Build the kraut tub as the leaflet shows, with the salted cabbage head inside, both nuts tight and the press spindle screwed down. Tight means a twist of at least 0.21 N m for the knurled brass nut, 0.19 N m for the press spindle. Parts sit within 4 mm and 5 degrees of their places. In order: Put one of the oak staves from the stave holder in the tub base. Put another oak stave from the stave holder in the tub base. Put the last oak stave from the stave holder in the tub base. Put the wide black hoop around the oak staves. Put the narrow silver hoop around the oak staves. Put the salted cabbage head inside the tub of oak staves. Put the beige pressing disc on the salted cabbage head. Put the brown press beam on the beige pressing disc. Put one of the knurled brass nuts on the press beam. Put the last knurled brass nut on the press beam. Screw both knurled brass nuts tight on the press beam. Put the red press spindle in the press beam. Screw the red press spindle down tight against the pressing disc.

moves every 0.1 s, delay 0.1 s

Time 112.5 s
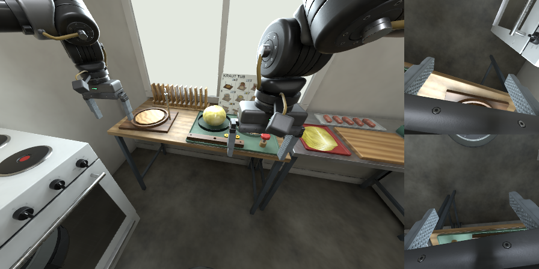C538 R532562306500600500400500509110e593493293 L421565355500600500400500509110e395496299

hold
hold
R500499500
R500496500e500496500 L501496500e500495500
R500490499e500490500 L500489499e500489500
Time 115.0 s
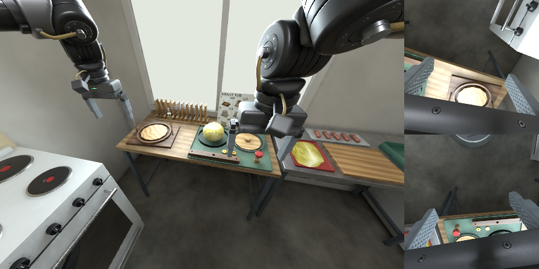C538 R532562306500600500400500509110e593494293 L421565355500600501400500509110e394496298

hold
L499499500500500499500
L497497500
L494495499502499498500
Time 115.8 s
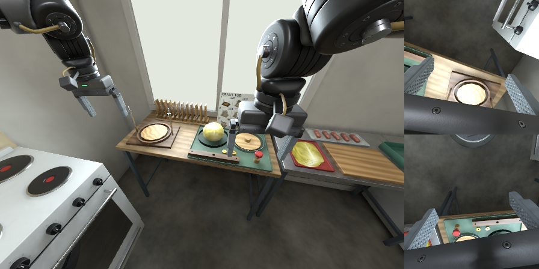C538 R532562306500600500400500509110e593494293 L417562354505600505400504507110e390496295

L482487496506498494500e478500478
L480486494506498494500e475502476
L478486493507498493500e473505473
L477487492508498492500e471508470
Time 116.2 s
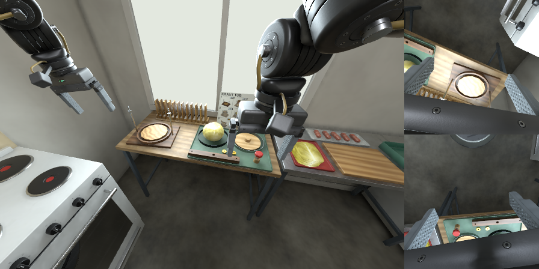C538 R532562306500600500400500509110e593494293 L408556352513598514401512505110e380496286

L478488491508498490500e469512469
L479488491509498489500e468515468
L480489490510498489500e468520467
L482491490511499488500e468526467
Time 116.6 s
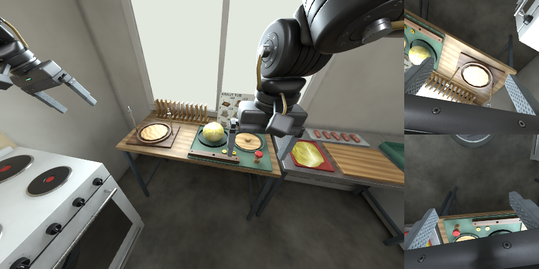C538 R532562306500600500400500509110e593494293 L399551349527593527404527504110e367501272

L484492490511501487500e469532468
L488493490511502486500e471536472
L492495492512502485500e472542474
L497496493513503484500e474548477
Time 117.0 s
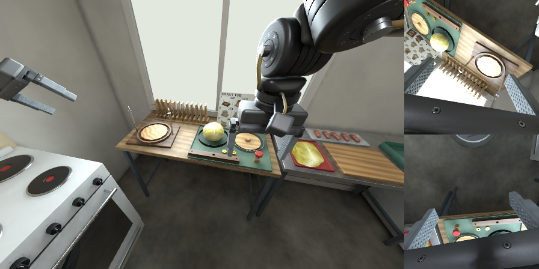C538 R532562306500600500400500509110e593494293 L393548344544580541411544511110e354513259

L503496495514505483500e478553483
L509495496515506483500e483556490
L514496498514507483500e487558497
L519498500512508484500e493555506
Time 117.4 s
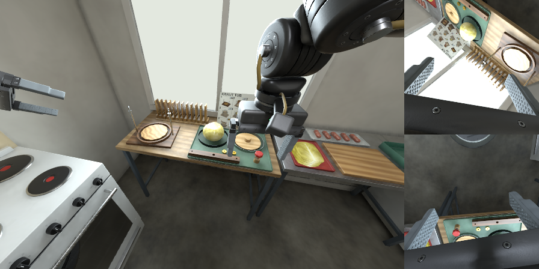C538 R532562306500600500400500509110e593494293 L394546342562560551423558526110e345535252

L523502502510508486500e497552512
L526508503506508489500e501544516
L529514504502508492500e504535520
R501500500 L532519505499509495500e506526524
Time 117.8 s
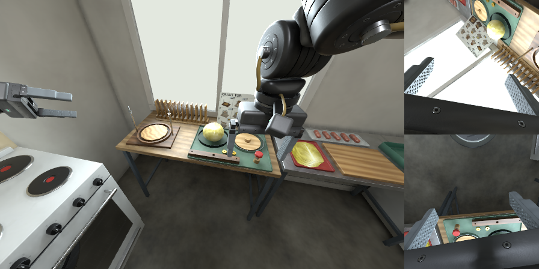C538 R532562306500600500400500509110e593493293 L405548343579536549442568544110e343557256

L532524505496509498500e507517525
L533527504494508500500e508513524
L534527502493508502500e509509525
L535525501494509503500e509503525
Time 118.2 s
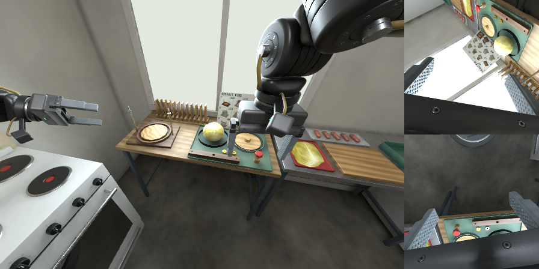C538 R532562306500600500400500509110e593494293 L419559345586537536449573546110e346566266

L537523499494510504500e510499527
L537523497495510506500e511496528
L535522495495510508500e513494527
L533521494496509509500e512489527
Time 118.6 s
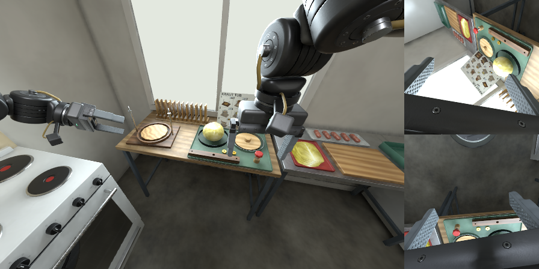C538 R532562306500600500400500509110e593494293 L434569345587546520451573548110e350566278

L531520493496509510500e513485526
L528519491496509511500e514483526
L523519491497509512500e514480524
L518518491498508513500e513477521
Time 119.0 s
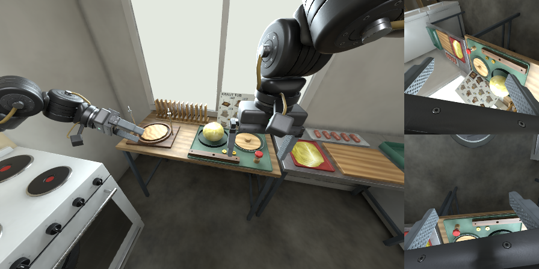C538 R532562306500600500400500509110e593494293 L447577341580559505447568550110e356560289

L513517491498507514500e513475519
L509517492499506514500e513472515
L504516493499505514500e514471513
L498514493500504515500e513470510
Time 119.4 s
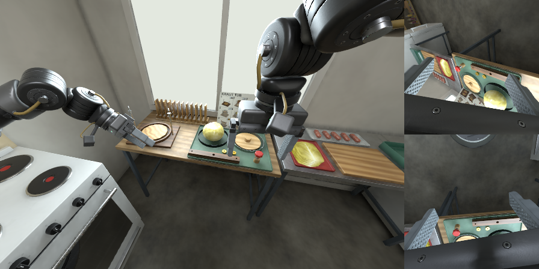C538 R532562306500600500400500509110e593493293 L452585338567574496439558555110e361550297

L494513494500503516500e512469508
L490511495500502515500e511468504
L486509497500501515500e511468502
L483507497501501515500e511470501
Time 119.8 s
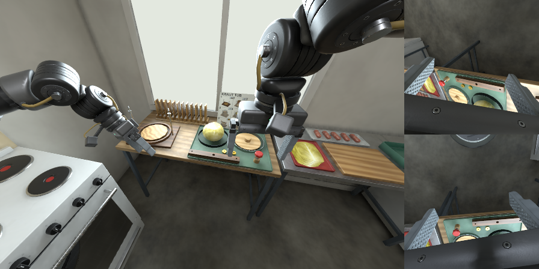C538 R532562306500600500400500509110e593494293 L449590336549587494430543557110e366537300

L480505498501500514500e511471499
L478503499501499514500e509472497
L478501499501498513500e508474495
L477500499501498512500e508475494
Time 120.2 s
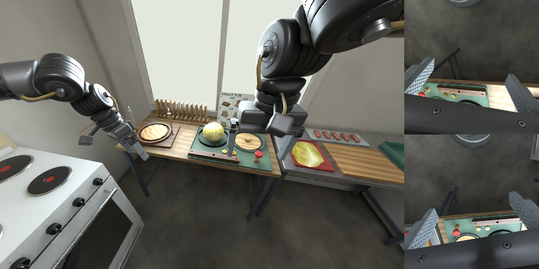C538 R532562306500600500400500509110e593494293 L440592335530595495423527557110e370525300

L476499499501498512500e508476493
L477498499501497511500e507478493
L478497499501497509500e506480492
L480496499501497508500e505483492
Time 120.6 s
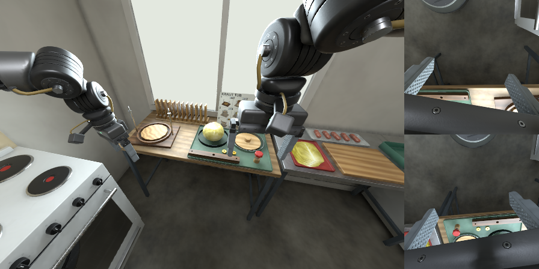C538 R532562306500600500400500509110e593494293 L430592335515599498417514554110e373515297

L481496498501497508500e505485493
L483496498501498507500e504487494
L486496499501498505500e503489494
L489496499501498504500e503491495
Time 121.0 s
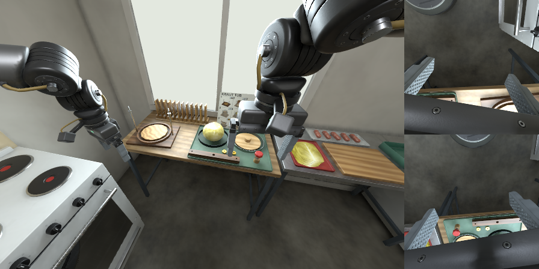C538 R532562306500600500400500509110e593494293 L423590334505600499414504551110e375508293

L491497499500499504500e503493496
L494498499500499503500e503495498
L497499499e501497499
hold
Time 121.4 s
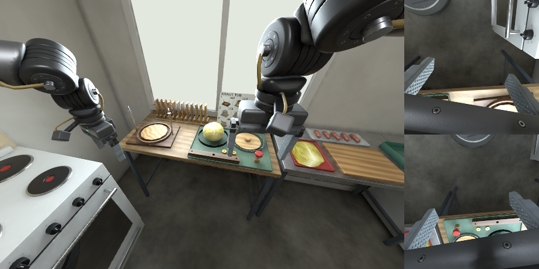C538 R532562306500600500400500509110e593494293 L419589334500600500413500550110e376505292

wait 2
L500500500
B500500505
B500500519
L499500500 B500500538
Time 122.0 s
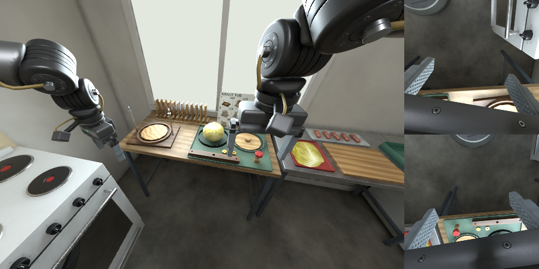C538 R532562306500600500400500509110e593494293 L419589334500600500413500550110e376505291

L497500499 B500500553
R496499500 B500500561
B500500564
L500500499 B500500560
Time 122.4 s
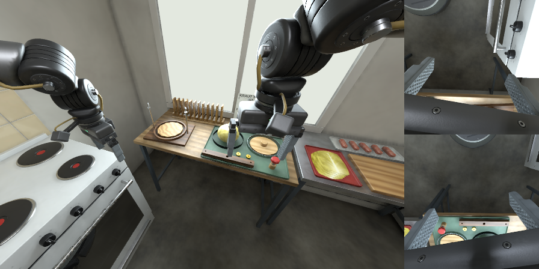C538 R532562306500600500400500509110e593494293 L419589334500600500413500550110e376505291

B500500548
L502499500 B500500531
B501500512
R503501500 L503500501 B505500502
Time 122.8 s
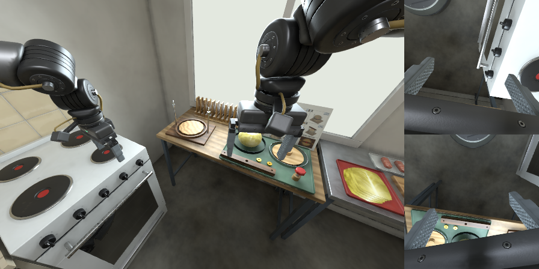C538 R532562306500600500400500509110e593494293 L419589334500600500413500550110e376505291

R503501500 B512500499
B521500499
L500501503 B529500499
B537500499
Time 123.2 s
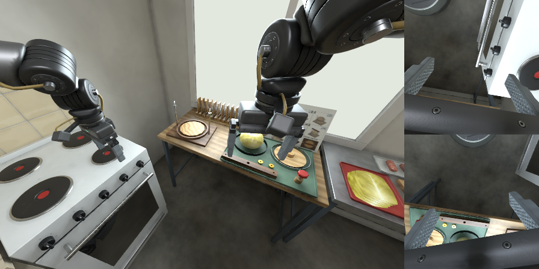C538 R532562307500600500400500509110e593494294 L419589334500600500413500550110e376505293

B544500500
B551500500
B556500500
B562500499
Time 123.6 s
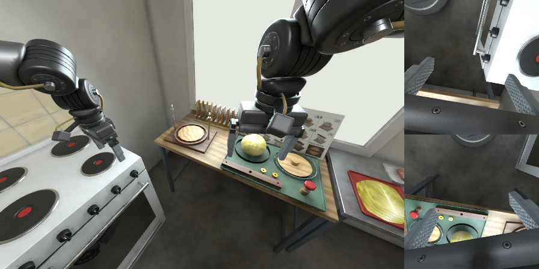C538 R532562306500600500400500509110e593494293 L419589334500600500413500550110e376505292

B565500499
B570500499
B571500500
B573500500
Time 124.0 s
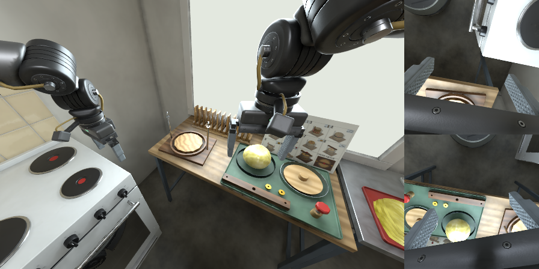C538 R532562306500600500400500509110e593494293 L419589334500600500413500550110e376505292

B572500500
B570500500
B570500500
B567500499
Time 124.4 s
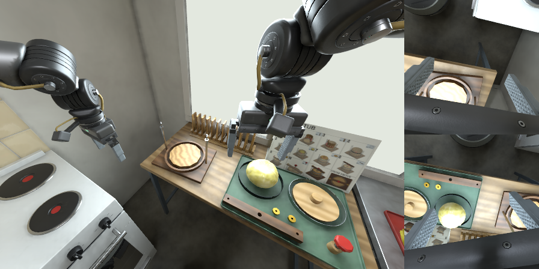C538 R532562306500600500400500509110e593494293 L419589334500600500413500550110e376505291

B563500499
B558500499
B552500500
B546500500
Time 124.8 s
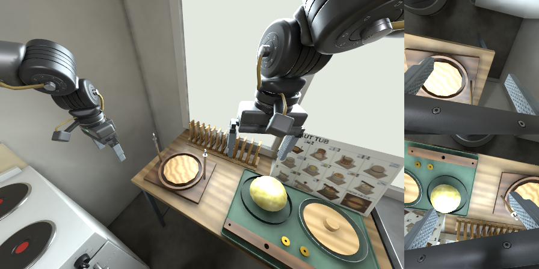C538 R532562306500600500400500509110e593494292 L419589334500600500413500550110e376505291

B538500500
B531500500
B524500500
B515500500
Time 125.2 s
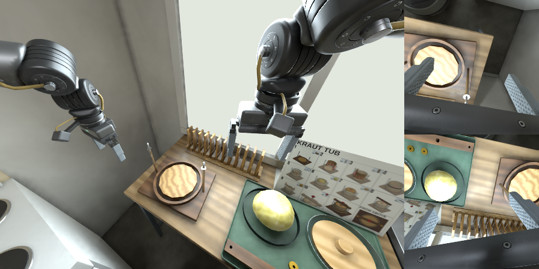C538 R532562306500600500400500509110e593494292 L419589334500600500413500550110e376505291

hold
B501500508
B500500524
L498499498 B500500542
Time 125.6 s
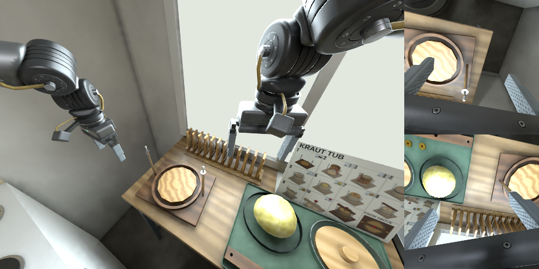C538 R532562306500600500400500509110e593494292 L419589334500600500413500550110e376505291

R497500502 B500500556
B500500563
B500500565
L500499498 B500500562
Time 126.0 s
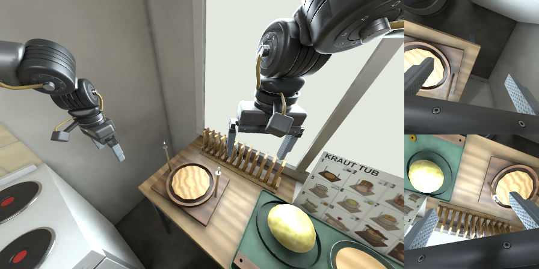C538 R532562306500600500400500509110e593494292 L419589334500600500413500550110e376505291

B500500551
B499500536
L502500501 B499500519
R502500500 L503500501
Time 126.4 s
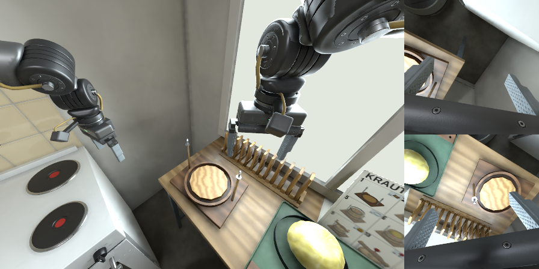C538 R532562306500600500400500509110e593494293 L419589334500600500413500550110e376505291

hold
hold
hold
L499500500
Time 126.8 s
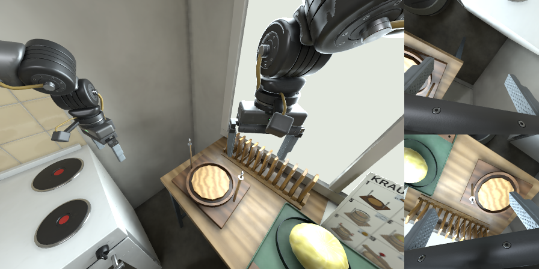C538 R532562306500600500400500509110e593494293 L419589334500600500413500550110e376505291

hold
hold
hold
R503502502500504500460e502498497
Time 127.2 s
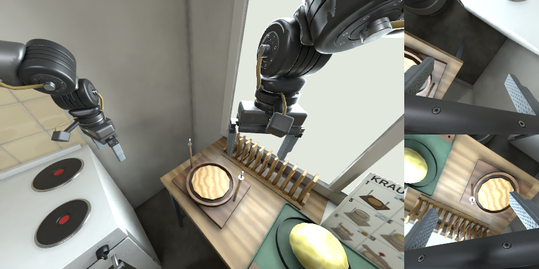C538 R532562306500600500400500509110e593494293 L419589334500600500413500550110e376505291

R505506505499510500460e504495493
R509511511499519500460e506493491
R513515516498528501460e508493490
R517519520498536501460e511497492
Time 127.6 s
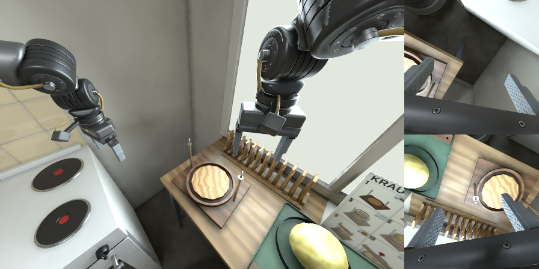C538 R534564309500600499403500524080e594492291 L419589334500600500413500550110e376505292

R520522523498541502464e512504497
R521523524498543502500e515510502
R521523524498544502500e518516507
R520523525499544503500e520522510
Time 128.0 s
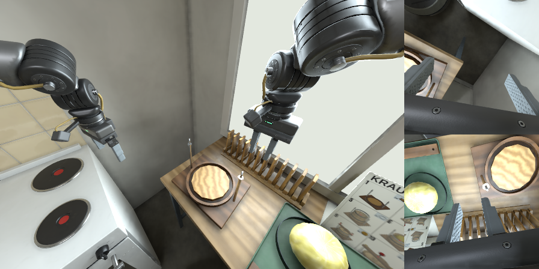C538 R542573318496600496432500573030e599493289 L419589334500600500413500550110e376505291

R520523525500543503500e521524510
R521524525500544503500e520524508
R521523525500544503500
R521523526501543503500
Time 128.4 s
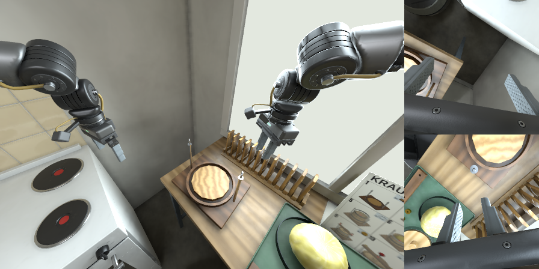C538 R551584329490600499490500600030e608503293 L419589334500600500413500550110e376505291

R521523526501543502500
R521523526501544502500
R521523526502544502500
R522523525503543502500e509518504
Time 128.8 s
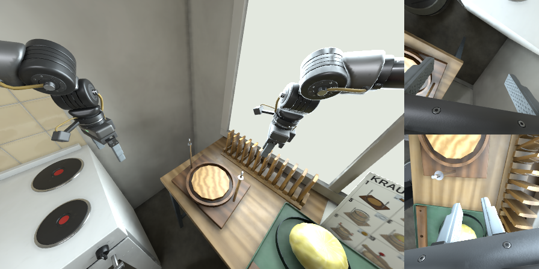C538 R560594340488599506553501585030e614513296 L419589334500600500413500550110e376505291

R523523525503544502500
R522523526504544501500
R522523526504543500500
R522522526503543500500
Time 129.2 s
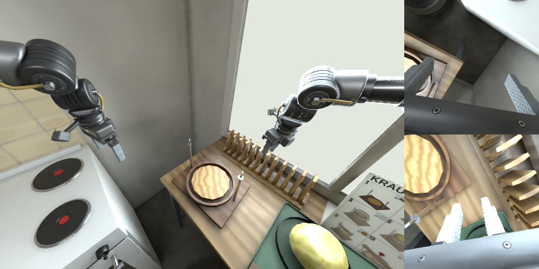C538 R569604351493598516593500536030e617521299 L419589334500600500413500550110e376505292

R522522526503543500500
R522523525504543499500e487515514
R522522525504543498500
R520520522503539498500
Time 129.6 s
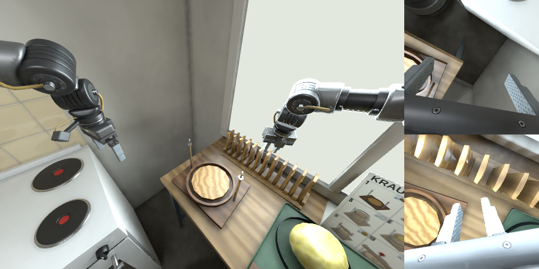C538 R579614362506598521596500473030e614529304 L419589334500600500413500550110e376505291

R517517518502533499500e480509514
R512511512502523499500e484502509
R508505507502513499500e490501506
R503503502501506499500
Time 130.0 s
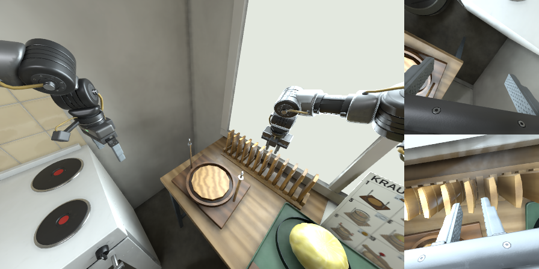C538 R587621370517597518572500431030e606533309 L419589334500600500413500550110e376505291

R501501501
R500500500
hold
R500500500
R500504501
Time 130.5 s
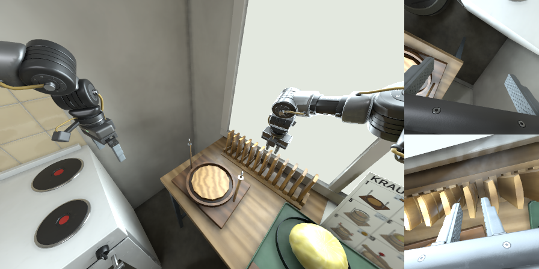C538 R588622371519597518568500427030e605534310 L419589334500600500413500550110e376505291

R500509503499500500500
R499515503
R499519503
R500517501
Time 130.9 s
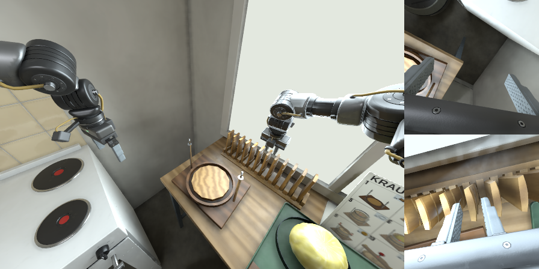C538 R588626372519597517568499427030e604537312 L419589334500600500413500550110e376505292

R501513500500500500470
R501506499
R500502499
R499500500
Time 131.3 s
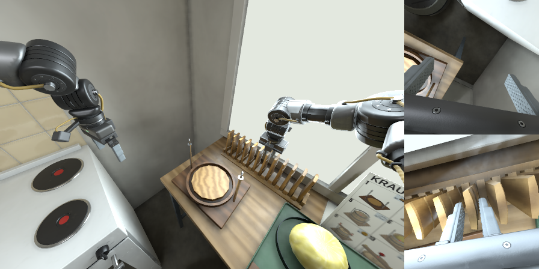C538 R588631372519597517569499427016e604540313 L419589334500600500413500550110e376505292

hold
hold
R500499500
R500493500
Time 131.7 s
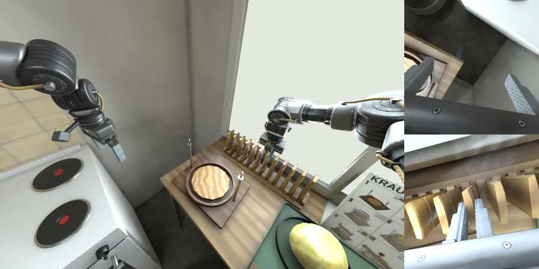C538 R588631372519597517568499427012e604540313 L419589334500600500413500550110e376505292

R500485499
R498474498
R495468495
R484474485e500479494
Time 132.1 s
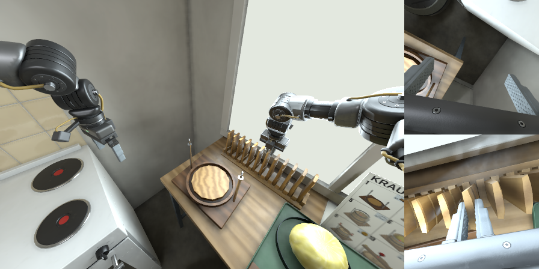C538 R587625371519597517569499427012e604537311 L419589334500600500413500550110e376505291

R472483475e496476494
R461490467500499500500e491479497
R453493464e483479500
R448495468499497500500e472480504
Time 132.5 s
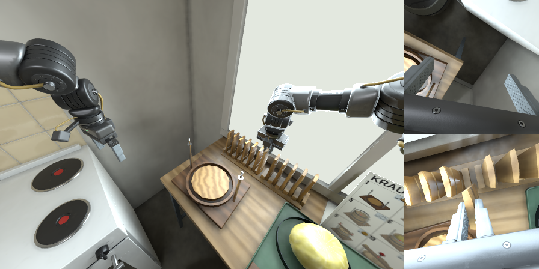C538 R577617362519597518569500428012e602527309 L419589334500600500413500550110e376505291

R445496474499495500500e466486507
R446498477499495500500e465493508
R449500478500496500500e465495507
R456503477500497501500e464491504
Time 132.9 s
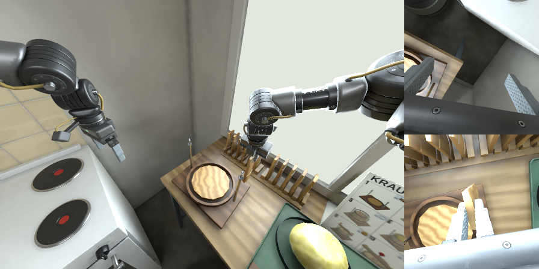C538 R554615350518597518573499432012e590521312 L419589334500600500413500550110e376505292

R462505475e466492503
R469508476e472499504
R474510479e476504504
R481510484
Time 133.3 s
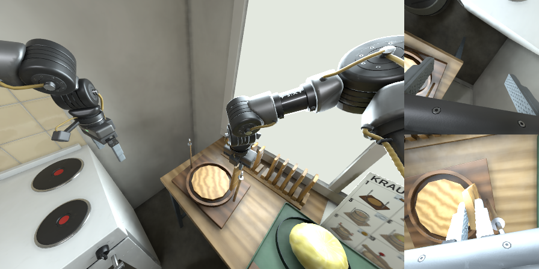C538 R538618340517597519575500433012e576519314 L419589334500600500413500550110e376505292

R487508489
R494505495
hold
hold
